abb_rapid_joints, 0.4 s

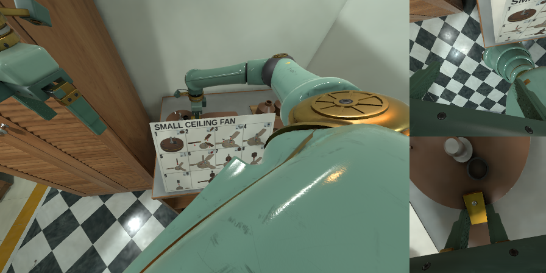R joints 71 59 -84 89 103 -88 7, 476 -377 881, 0 0 -100, 76 -65 0, 25. L joints 120 12 -89 92 153 -117 58, 404 -4 1208, 0 0 -100, -89 -46 0, 110. Torso joints 369. Base. Head -46 54. Camera 106 -52 1396, 40 -42 -81, -72 -70 0
T_ROB_R: MoveAbsJ [70.6,59.0,-84.1,88.6,103.4,-88.3,7.3], vmax, fine, tool0;
T_ROB_R: g_MoveTo 25.1;
T_ROB_L: MoveAbsJ [120.2,11.6,-88.8,92.3,153.4,-116.7,58.1], vmax, fine, tool0;
T_ROB_L: g_MoveTo 110.0;
Set_torso [369.1];
Set_base [0.0,0.0,0.0];
Set_head [-45.8,54.5];

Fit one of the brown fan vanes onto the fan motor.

T_ROB_R: MoveAbsJ [70.2,58.6,-84.2,87.9,102.7,-87.7,7.4], vmax, fine, tool0;
T_ROB_R: g_MoveTo 15.0;
T_ROB_L: MoveAbsJ [120.1,11.5,-88.8,92.1,153.4,-116.7,58.1], vmax, fine, tool0;
